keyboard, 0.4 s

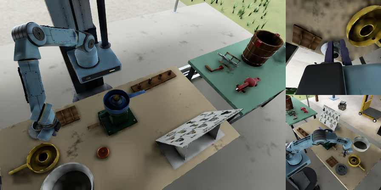R -375 852 370, 0 100 0, -21 0 -98, 15. Base. Camera 973, 7 80 59, 100 -9 0

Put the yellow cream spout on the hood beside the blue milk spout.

> a39 f39 s31 e1
